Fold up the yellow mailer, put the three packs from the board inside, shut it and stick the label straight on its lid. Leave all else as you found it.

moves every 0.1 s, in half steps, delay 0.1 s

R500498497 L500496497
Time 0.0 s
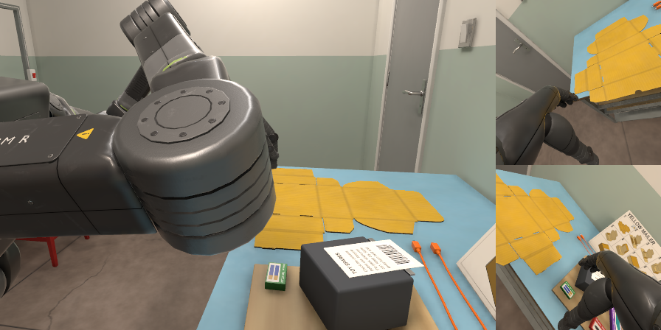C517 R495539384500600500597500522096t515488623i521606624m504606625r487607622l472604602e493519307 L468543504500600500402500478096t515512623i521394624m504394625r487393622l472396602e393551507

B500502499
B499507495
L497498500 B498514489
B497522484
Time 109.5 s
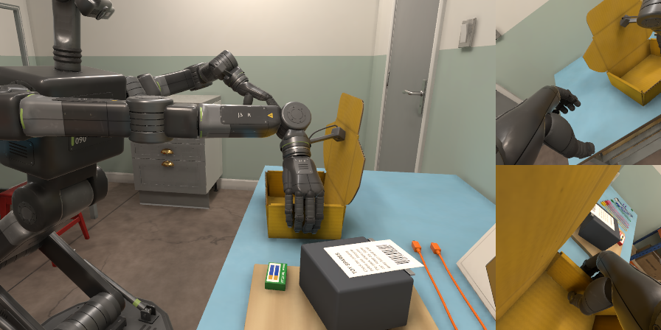C517 R532582412501600500512500401022t517529624i521567625m504565625r487565622l472566610e449530430 L510547511511598483404514522070t515496625i521411626m504411625r487410621l473409609e450515597

Rr500508500l501508500
Rm500502500
hold
hold
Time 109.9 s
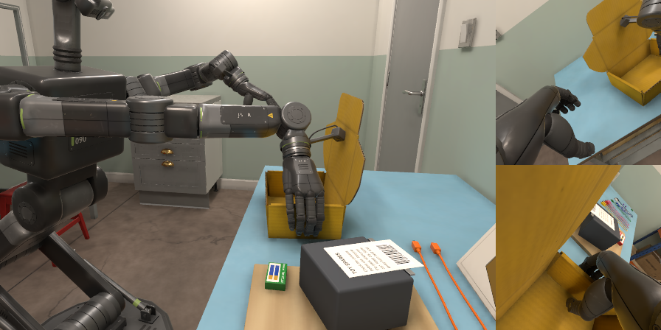C517 R532582412501600500512500401039t515520624i521574625m504574625r487575622l473577610e449530430 L510547511511598483404514522070t515496625i521411626m504411625r487410621l473410609e450515597

hold
R491478498e505490474
R488450496t500498500i500501500m500502500r500501500l500501500e505474449
R486426495t500496500i500503500m500504500r500503500l500503500e501460446
R484420495r500503500
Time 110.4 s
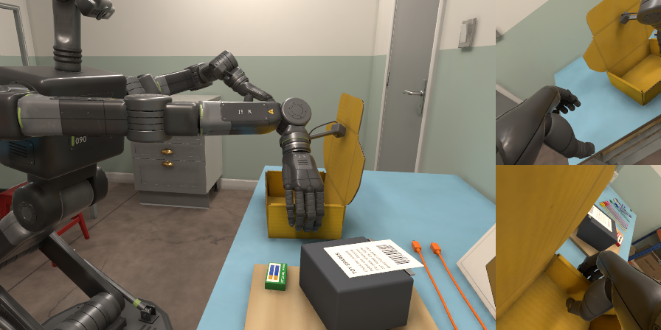C517 R532579412500600500512500401040t515520624i521574625m504574625r487575622l473577610e449528424 L510547512511598483404514522070t515496625i521411626m504411625r487410621l473410609e450515597

R482422497
R484424498
R488446499
R494472498
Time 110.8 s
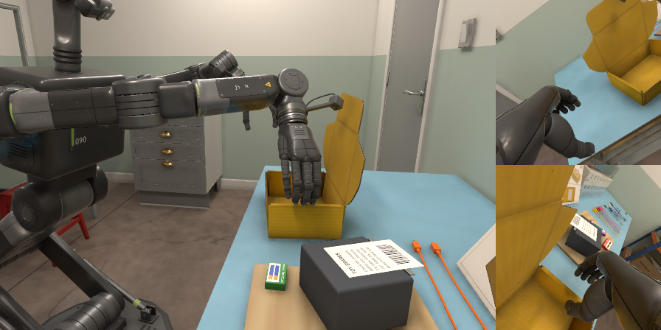C517 R530564411501600499512499401047t515516624i521577625m504578625r487578622l473580610e448519417 L510547511511598483404514522070t515496625i521411626m504411625r487410621l473410609e450515597

hold
hold
hold
hold
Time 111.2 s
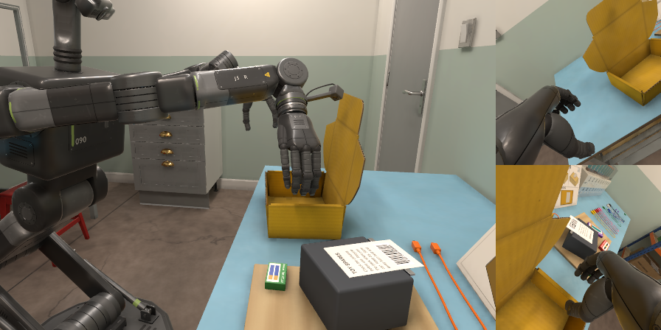C517 R529559411501600500512500401047t515516624i521577625m504578625r487578622l473580610e448518417 L510547511511598483404514522070t515496625i521411626m504411625r487410621l473410609e450515597

hold
R493498500
R491498498 L496496499
hold
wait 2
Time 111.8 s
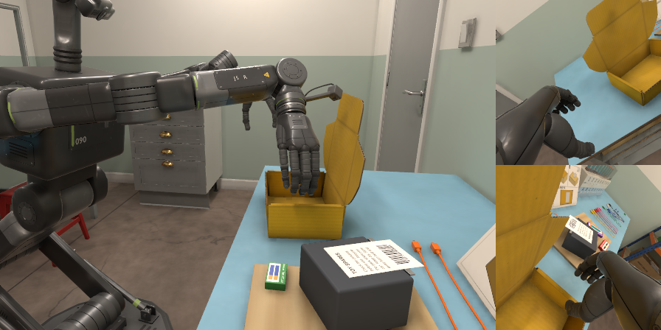C517 R529559411501600500512500401047t515516624i521577625m504578625r487578622l473580610e448518416 L510547511511598483404514522070t515496625i521411626m504411625r487410621l473410609e450515597

R472474484
R447450468i500501500r500501500l500501500
R442444437t500496500i500505500m500504500r500505500l500505500
R462460414t500499500i500501500m500501500r500501500l500502500e473478420
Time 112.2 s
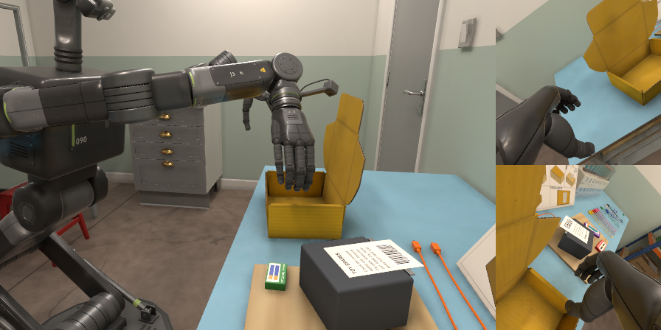C517 R524555409501600499512499401047t515516624i521577625m504578625r487578622l473580610e446515406 L510547512511598483404514522070t515496625i521411626m504411625r487410621l473410609e450515597

R480474396502502501500t500495500i500505500m500505500r500505500l500505499e474482438
R488478389t500498500i500501500m500502500r500502500l500502500
R488480386t500494500i500505500m500505500r500505500l500505500
R488482386t500492500i500508500m500508500r500508500l500506499
